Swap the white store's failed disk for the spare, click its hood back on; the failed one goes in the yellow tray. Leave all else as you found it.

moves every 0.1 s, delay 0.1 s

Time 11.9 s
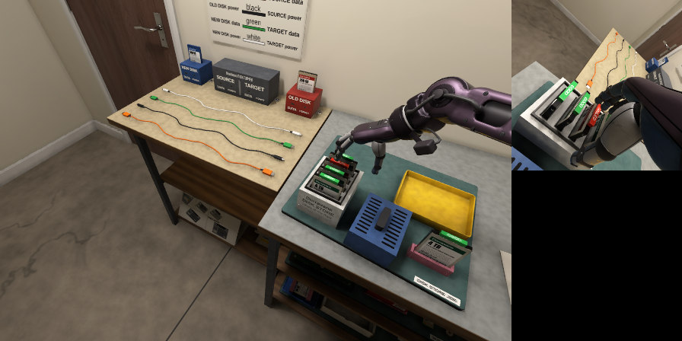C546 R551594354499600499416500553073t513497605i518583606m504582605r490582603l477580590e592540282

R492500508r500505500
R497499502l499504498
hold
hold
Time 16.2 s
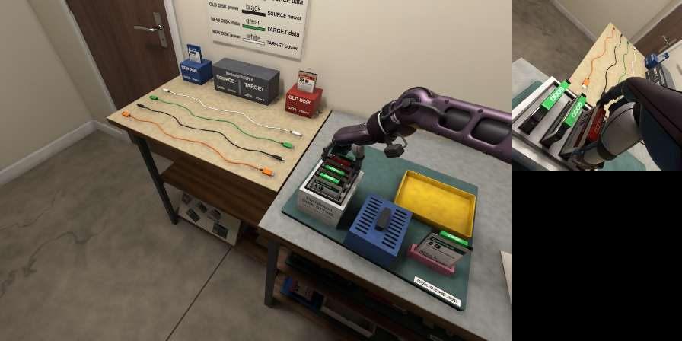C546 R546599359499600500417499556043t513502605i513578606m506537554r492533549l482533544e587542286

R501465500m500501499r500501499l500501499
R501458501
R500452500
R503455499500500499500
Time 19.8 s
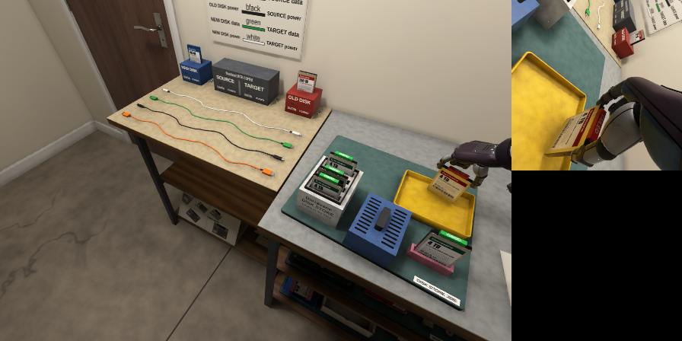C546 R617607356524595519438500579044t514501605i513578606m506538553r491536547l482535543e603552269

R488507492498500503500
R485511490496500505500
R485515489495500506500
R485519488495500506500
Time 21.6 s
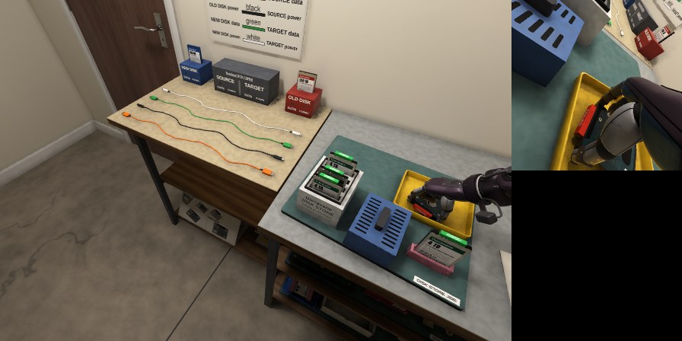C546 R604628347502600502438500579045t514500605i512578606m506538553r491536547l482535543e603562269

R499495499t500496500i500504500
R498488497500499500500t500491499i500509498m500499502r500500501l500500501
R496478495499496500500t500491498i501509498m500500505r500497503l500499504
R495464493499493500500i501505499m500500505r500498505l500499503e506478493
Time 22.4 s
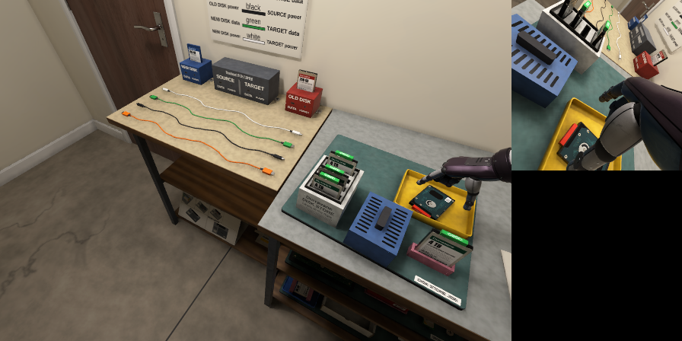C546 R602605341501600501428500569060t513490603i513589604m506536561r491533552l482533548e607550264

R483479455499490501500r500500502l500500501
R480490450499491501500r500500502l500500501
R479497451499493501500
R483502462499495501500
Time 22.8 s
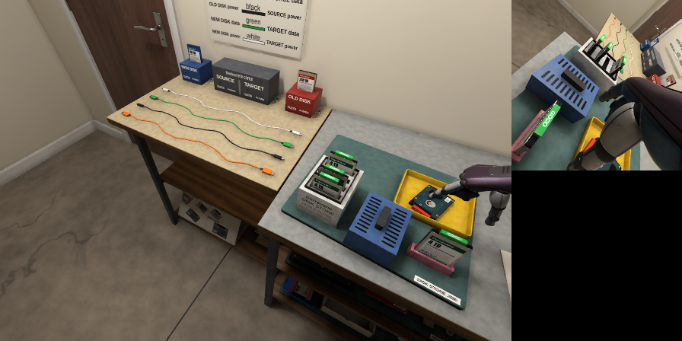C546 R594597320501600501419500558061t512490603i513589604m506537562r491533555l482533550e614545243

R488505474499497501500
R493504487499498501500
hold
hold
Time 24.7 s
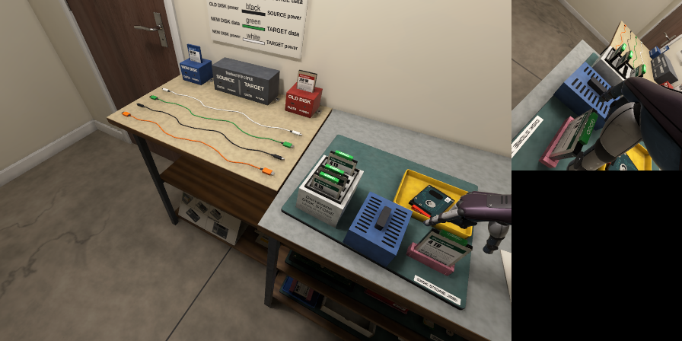C546 R592604313499600500417499556061t512490603i513589604m506537562r491533555l482533550e615547238

R499509501t500509502i499492502
R499505500t500510501i499491501
Ri500492501
R499499500t500505500i500496500
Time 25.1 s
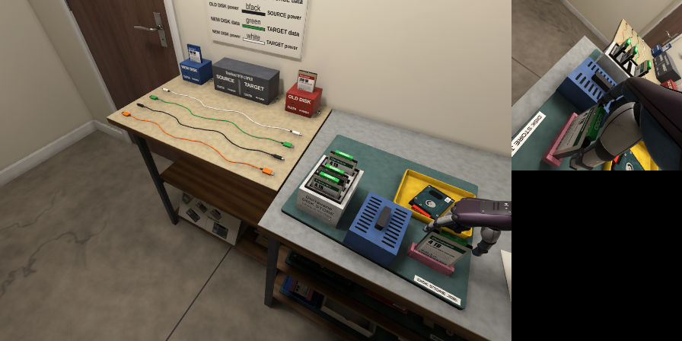C546 R592608313499600500417499555048t513498604i512581605m506537562r491533555l482533550e615549239

R499498500t500504501i500496501
Rt500513501i500487501m500500498r500501499l500500498
Rt501522500i501479500m500500497r500500497l501500498
Rt501524499i501476500
Rt501525499m500500497r500500498l501501498
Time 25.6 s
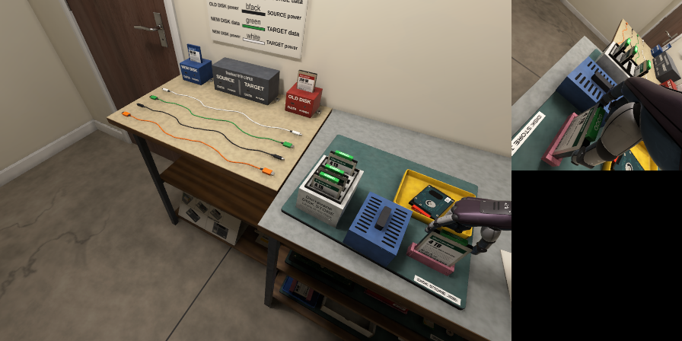C546 R592607314499600500417499556044t512501605i512578606m506537560r491534554l482533549e615549239

Ri502477499r500500498
R499497500m500500497r500500498l500500498
R499495500r500500498l500500498
R498492500
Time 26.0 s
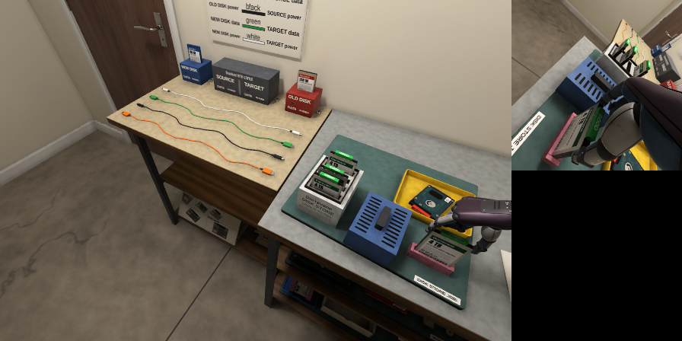C546 R592607314499600500417499556044t512501605i513578606m506537556r492534551l482533546e615549239

R498488499m500500498r500500498l500500498
R499482499e500492498
R499475500
R497465501m500501498r500501499l500501499
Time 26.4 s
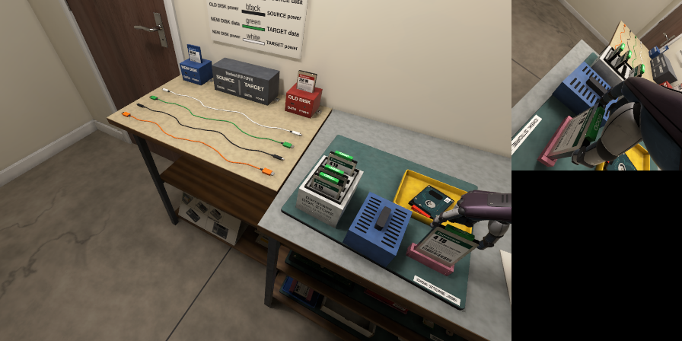C546 R592600314499600500417499555044t512501605i513578606m506537554r492534549l482533544e615546238

R495456503
R490451508
R484453513
R477462521t502525499r500501499l500501499
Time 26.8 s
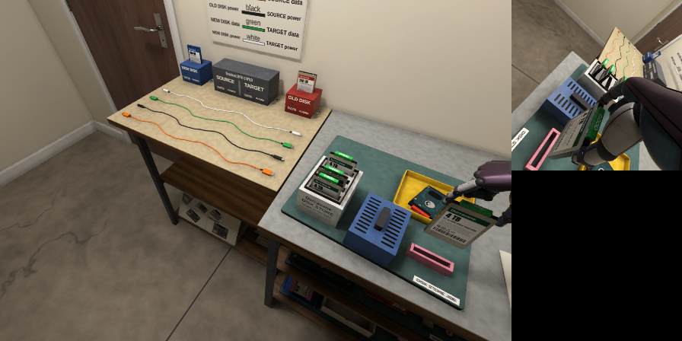C546 R590584316499600500417499556044t512501605i513578606m506538553r492535548l482534543e615542239

R471470528
R466481534e487483535
R463490538e483484540
R462497540
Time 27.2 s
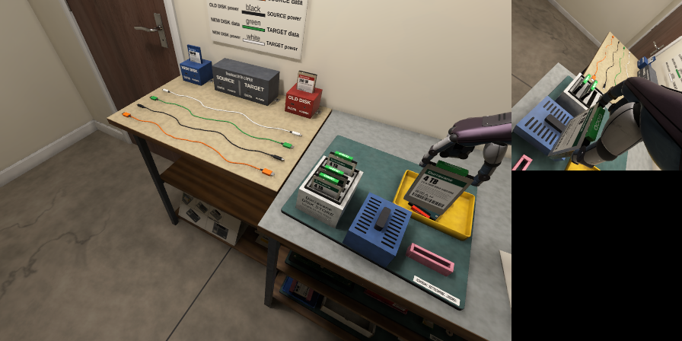C546 R577573328499600500417500555044t513501605i513578606m506538553r492535547l481535542e611535251

R461500540
R461500538
R461499537
R462500536
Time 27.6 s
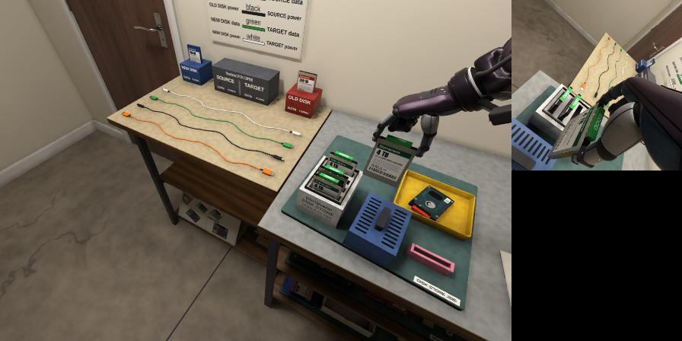C546 R561572345499600499417500555044t513501605i513578606m506538553r492535547l481535542e601532269

R465502534
R473502526
R482501517
R491500508
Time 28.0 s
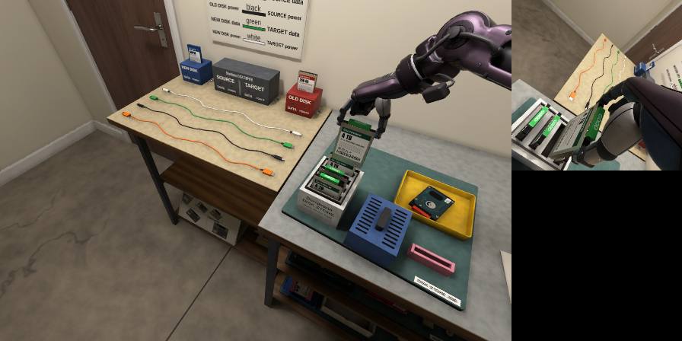C546 R548573358499600499417500555044t513501605i513578606m506538553r492535547l481535542e587532284

hold
Rt503524499r500501500
hold
R499500499
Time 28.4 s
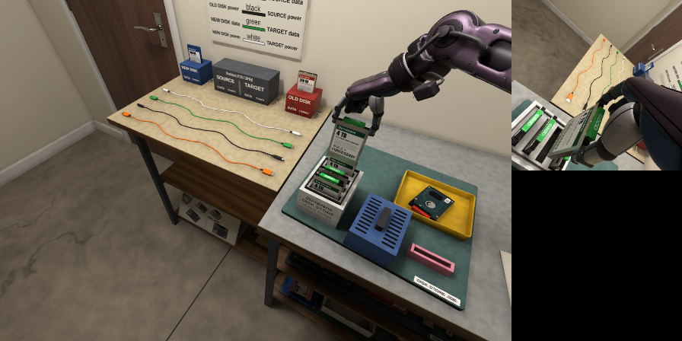C546 R547573359499600500417499556044t514501605i513578606m506538553r492536547l481535542e586532285

R499506499501500501500
R499513499502500502500
R500520498503500503500
R501522497503500503500
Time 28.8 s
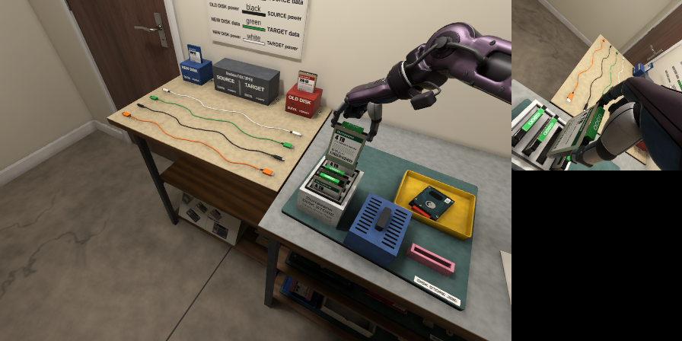C546 R547579359497600502417496555044t514501605i513578606m506538553r492536547l481535542e589535284

R500520496503500503500
R500515497503500502500
R499508498t500524498
hold
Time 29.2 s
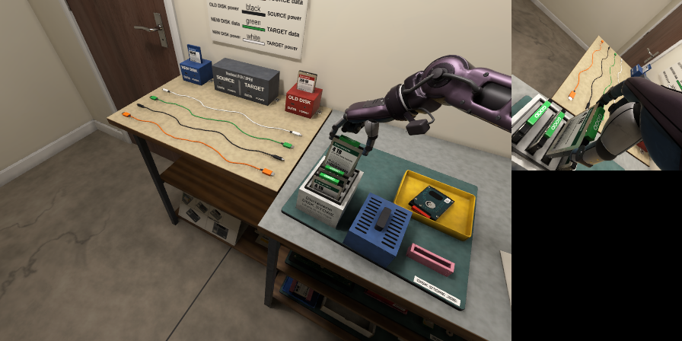C546 R548585358493600506417491555044t514501605i513578606m506538553r492536547l481535542e591540282

hold
hold
hold
R500500500500500501500
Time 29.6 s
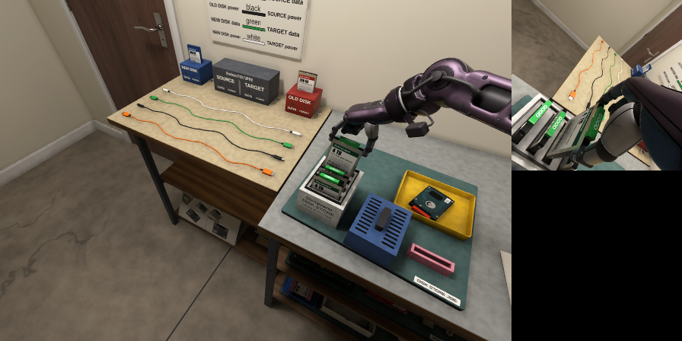C546 R548586358494600506417491555044t514501604i513578606m506538553r492536547l481535542e591540282

R500502501500499501500
R501504502
R500504501
R499505500
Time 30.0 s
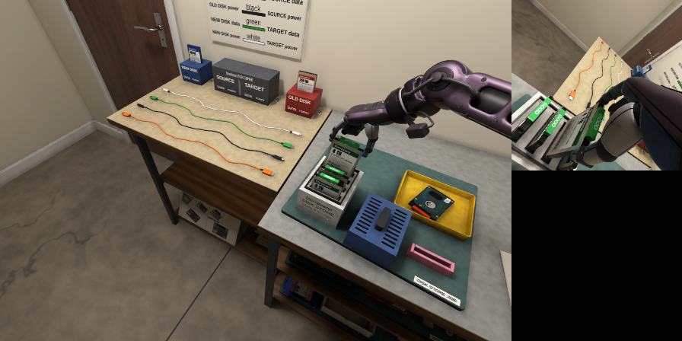C546 R548587359492600506417491554044t514501604i513578606m506538553r492536547l481535542e591541283

R499504499
R501502498
R502500498
R499501499499500498500
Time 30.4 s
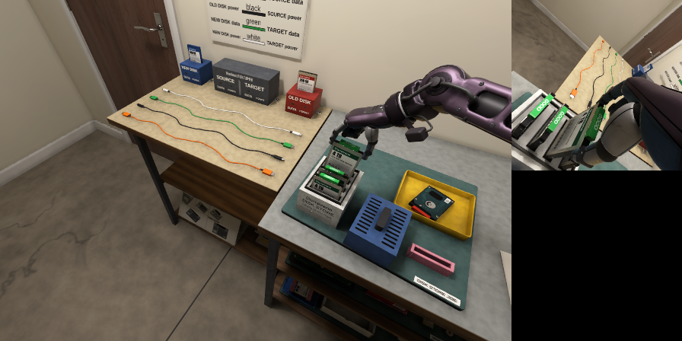C546 R549589359492600506417491554044t514501604i513578606m506538553r492536547l481535542e591542283

R496502501498500496500
R494503502498500496500
R494503502498500496500
R496503502498500497500
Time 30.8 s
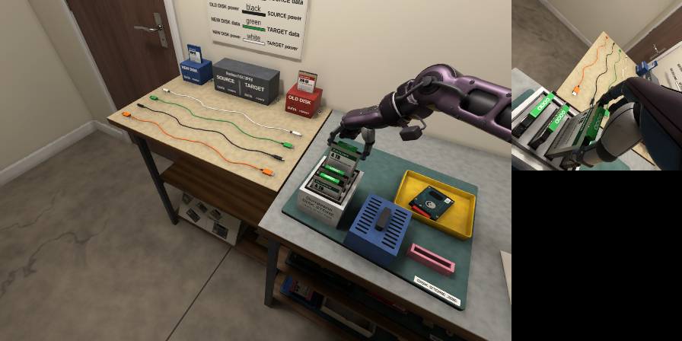C546 R548590359497600503416496555044t514502604i513578606m506538553r492536547l481535542e590541284

R496502501499500498500
hold
hold
hold
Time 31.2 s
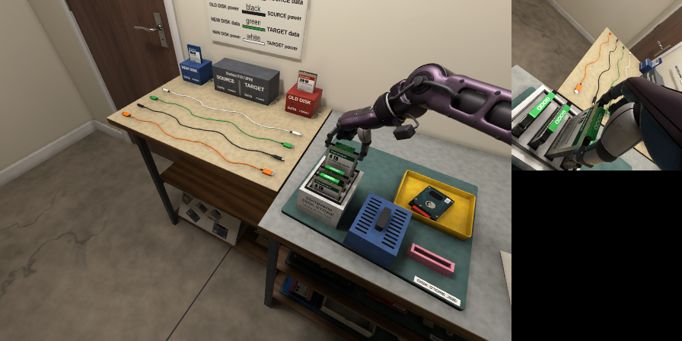C546 R547591360499600502416499555044t514502604i513578606m506538553r492536547l481535542e587541286

hold
hold
R498498499
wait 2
R498500499
R497505498501501500500
R497512497501501499500
R498519498
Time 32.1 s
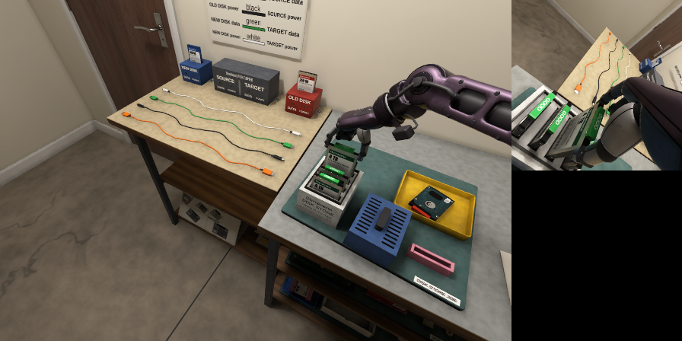C546 R546593359500600502417499555044t513501604i513578606m506538553r492536547l481535542e588542285

R499522500
R499519500501500500500
R499514500
R499509499
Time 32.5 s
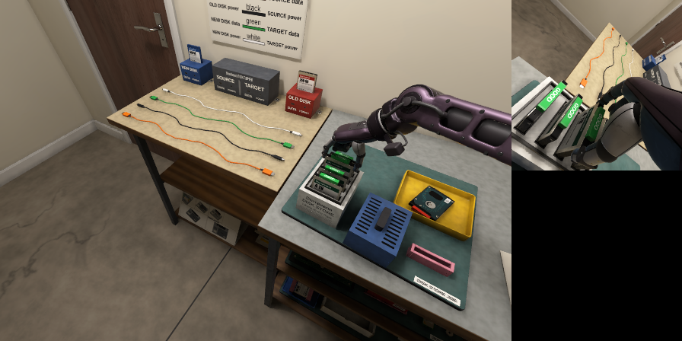C546 R547600359500600503417499555044t513501604i513578606m506538553r492536547l481535542e588545286

R498506499
R498503499
R498503499
hold
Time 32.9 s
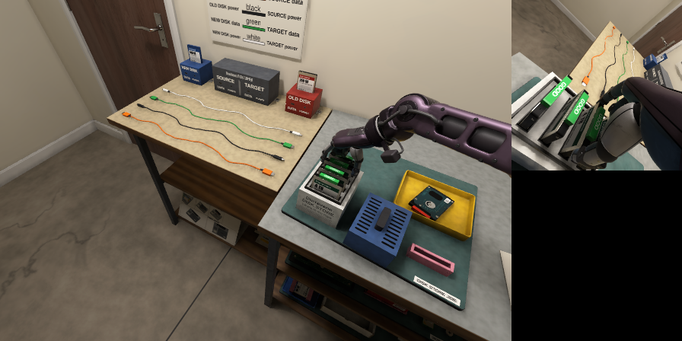C546 R547603360500600503417498555044t513501604i513578606m506538553r492536547l481535542e588547286

hold
R499499499
R499496499
R499496499
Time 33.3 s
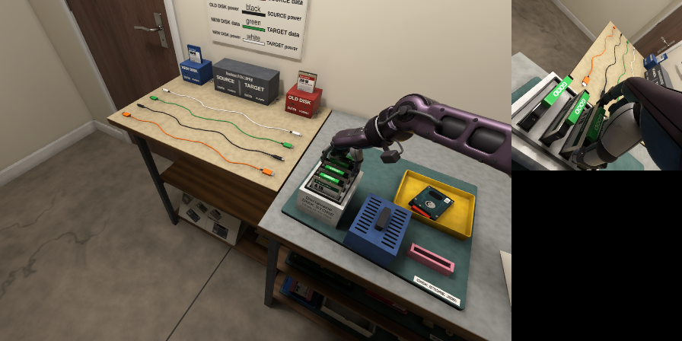C546 R547603359500600503417499555044t513501604i513578606m506538553r492536547l481535542e588547286

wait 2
R498498499500500500500t500512501i500488501
Rt500499500i500499500
Rt500498500i500502500
R498496499t500497500i500504500
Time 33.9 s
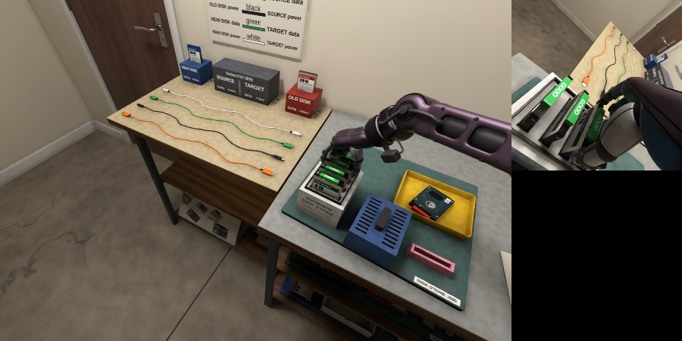C546 R546603359500600503417499555047t513499604i513579606m506538553r492536547l481535542e588546286

R499489499t500490499i500510499m500499502r500500501l500500501
R500482499t500490498m500499506r500500503l501498504
R502478495t500494499m500498506r500498505l500499503
R505478488500499500500m500500505r500499503l500499504
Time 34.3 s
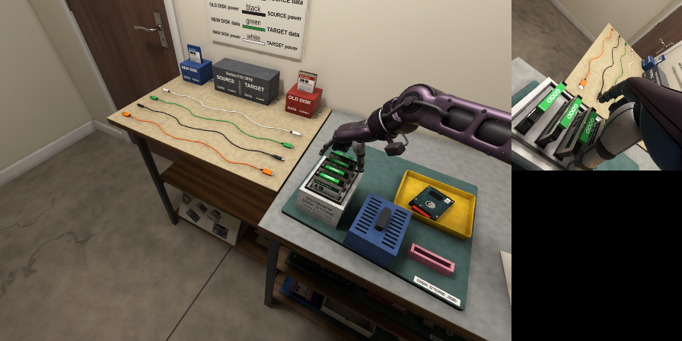C546 R547596359500600503417499555061t513489603i513588604m506536558r492535550l482534545e589543285

R512486477499498500500m500500504r500498503l500499503
R519495467499498500500r500499504l501499503
R523501461499497500500r500499503l501499502
R525503458498496500500
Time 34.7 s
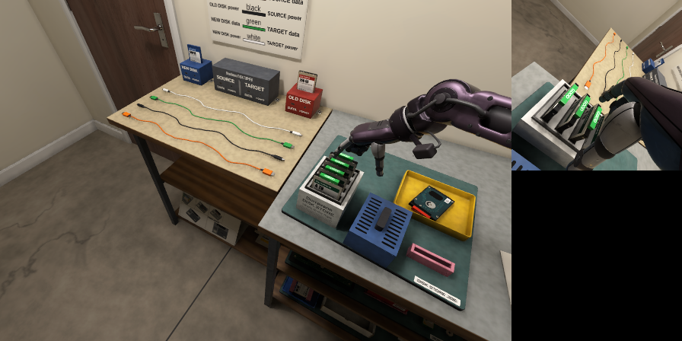C546 R555593346500600503415499553061t513489603i513589604m506536562r492534555l482533549e599540274

R526507459498496501500m500500501r500500501l500500501
R524513462498497501500
R518523472498498500500
R511531482499498500500
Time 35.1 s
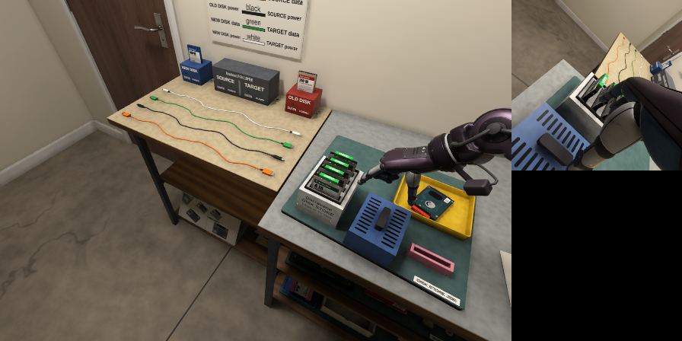C546 R565599332499600500413499549061t513489603i513589604m506536562r492534555l482533550e608544261

R505529492
R502522497
R501511499
hold
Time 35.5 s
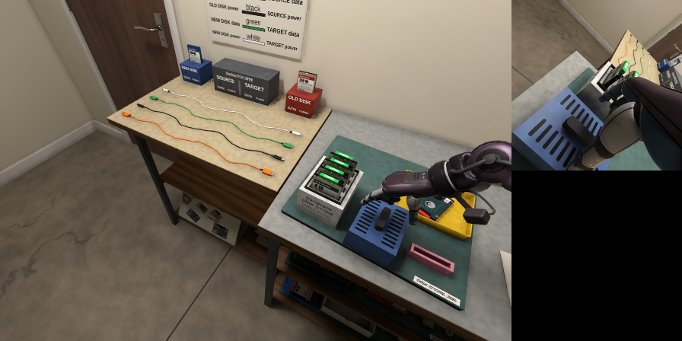C546 R567608329499600500412499548061t513489603i513589604m506536562r492534555l482533550e609548260

R499500499
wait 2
Rm500500501
Ri501501500m499502513r500499505l500500502
R499499500i503501500m498514531r499504527l501498514
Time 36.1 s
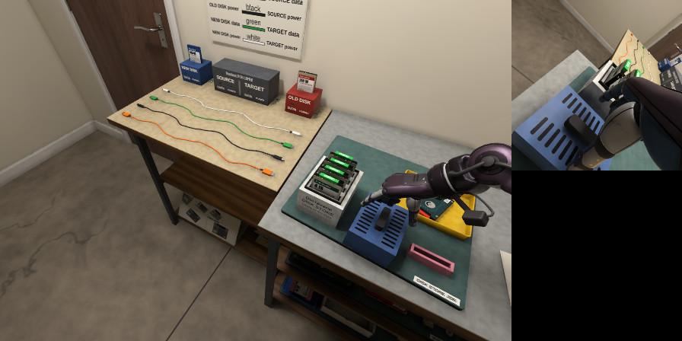C546 R567609329499600500412499548061t513489603i513589604m506536564r492533556l482533550e609548260

Ri504500500m498541538r497530545l499513535
Rm499549527r496551538l495542537
Ri502500500m500533510r498546518l492552520
Rm500517500r501529501l495540499
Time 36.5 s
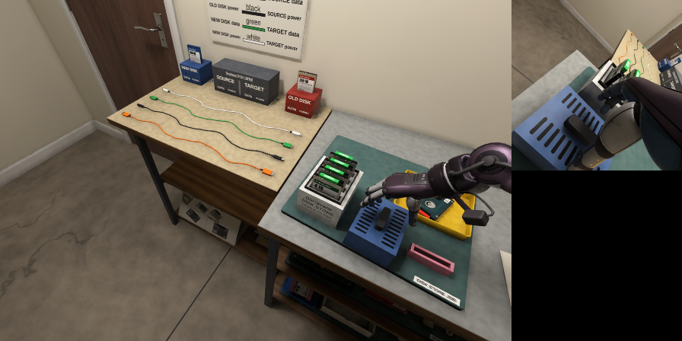C546 R567609329499600500412499548081t513489603i517589604m503582606r488577604l478569592e609548260

Rm500507499r501513498l500515495
Rt500503501i500497501m500497500r501502499l501502499
R499502500t500512501i500483501m500487500r501490499l500495502
R500507500i500484501r500489500l500493503
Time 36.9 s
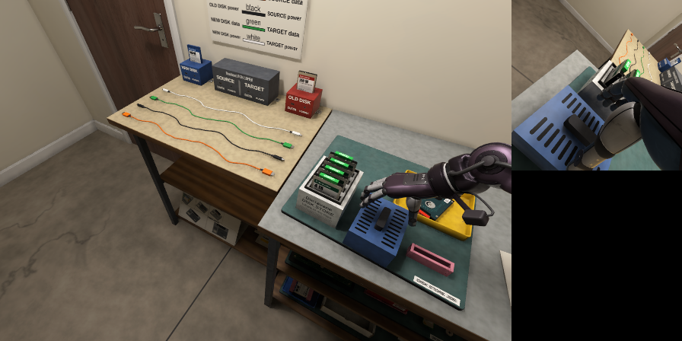C546 R567609330499600500412499548076t513493604i518583605m503582605r489584602l477581589e609549260

R501510500t500513500i500488500m500488500r500489500l500490502
R501512500t500512500i500488500m500488500r500488500l500485501
R500511500t500513500i500487500m500488500r500488500l500488500
R499507500t500512500i500488500m500488500r500488500l500494500
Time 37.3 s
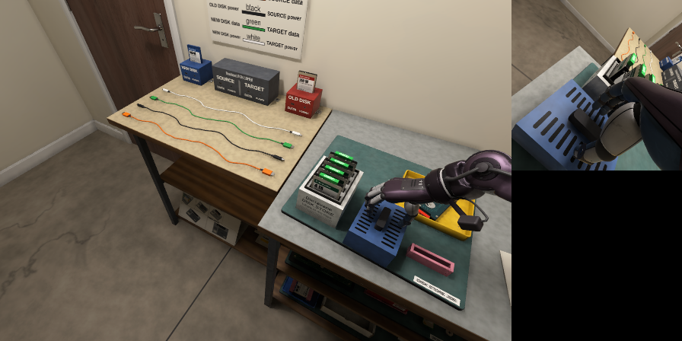C546 R568614330499600500412499548043t513510605i518564605m503566605r489568602l477565592e608551261

R499503499t500511500i500495500m500495500l500495500
R499501499t500503500i500497500m500496500r500495500
Rt500503500i500499500r500496500
Ri500498500m500499500r500493500l500494500
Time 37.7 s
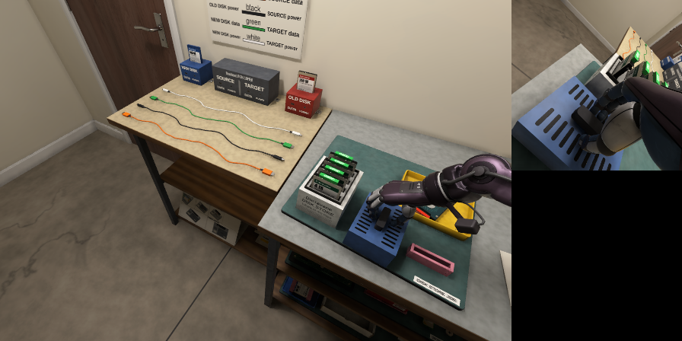C546 R568615330499600500412499548028t513518605i518558605m503559605r489560602l477560592e608551261

Rt500501500m500499500r500495500l500497500
R498500500t500510500i500495500m500495500r500494500l500495500
Rt500505500i500495500r500495500l500495500
Rt500505500i500495500m500495500
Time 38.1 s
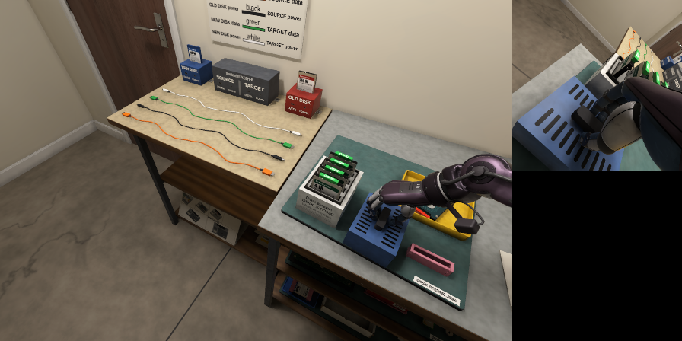C546 R568615330499600500412499548019t513524605i518555605m503556605r489553603l477555592e608552261

Rt500504500i500499500m500495500
Rt500506499i500497499m500499500r500497500l500498500
Rt501513496i500492498m500499499
Rt502520492i499488496m500497498
Rt502520492m500495498r501496498
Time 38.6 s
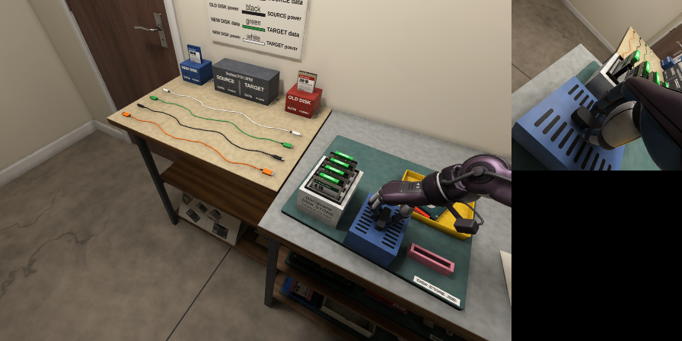C546 R568615330499600500412499548013t513527605i518553605m503552605r489550603l476551592e608552261

Rt502521492i499486495m500494498r501495498l500498500
hold
Rt501520492
hold
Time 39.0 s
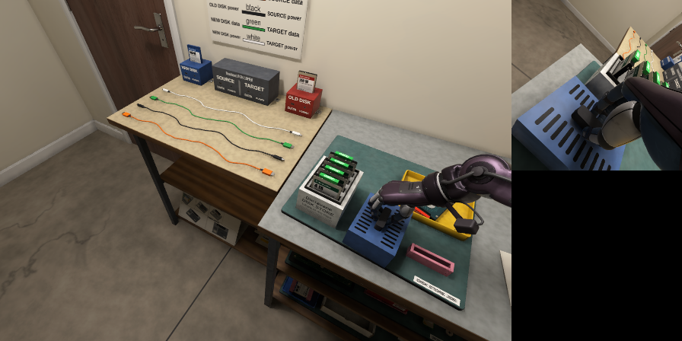C546 R568615330499600500412499548011t514528604i517552605m503551605r490549602l476549592e608552261

hold
R499489499
R500477500e501487497
R499463500e501481497
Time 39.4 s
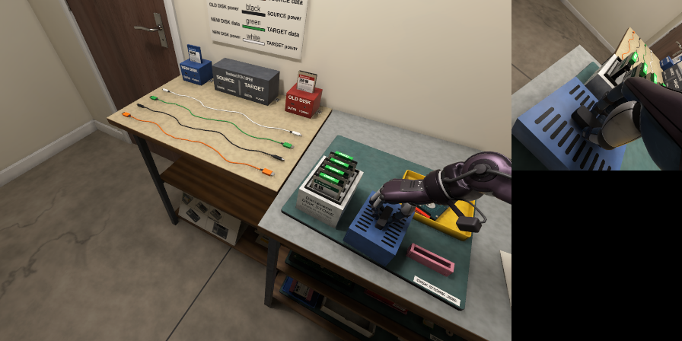C546 R568612330499600500412499548011t514528604i517552605m503551605r490549602l476548592e608551261

R497453501
R496447502
R495447506
R487455514
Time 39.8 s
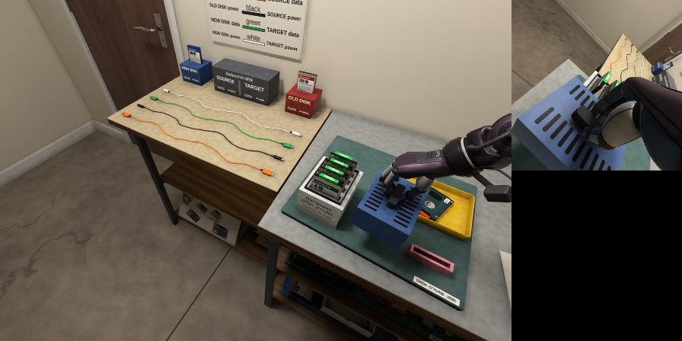C546 R567593331499600500412499548011t514528604i517552605m503551605r490548602l476548592e609543259

R478463524
R469476532500499499500
R465486536500498500500
R466496537500498500500
